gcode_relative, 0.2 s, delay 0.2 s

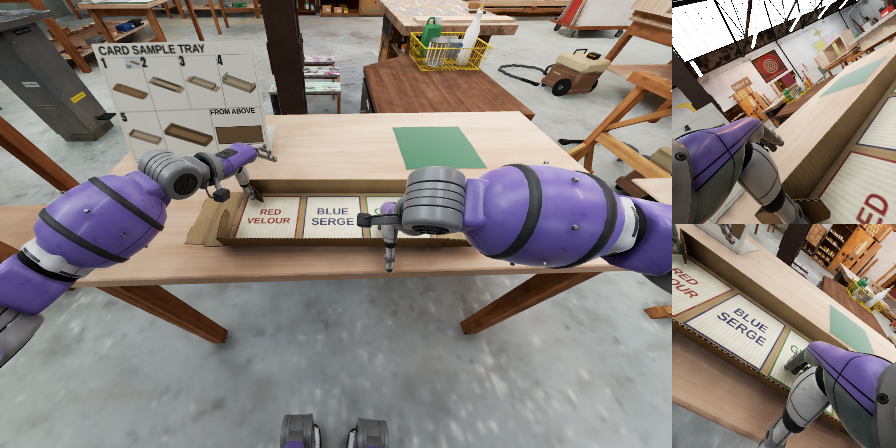R 441 -94 866, -15 0 -99, 99 0 -15, 96, tips 15 -11 123, 21 104 125, 4 107 125, -12 105 122. L 621 216 891, 39 -17 -91, -83 36 -42, 96, tips 15 11 123, 21 -104 125, 4 -105 126, -12 -105 121. Base. Camera 170 3 1273, 62 3 -78, 4 -100 0

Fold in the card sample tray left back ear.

T1 G91 G1 X0.0 Y0.0 Z0.0 A0.0 B0.0 C0.0 S95.4
T2 G91 G1 X1.3 Y-0.8 Z0.6
T2 M100 (thumb) 0.5 -2.1 -0.2
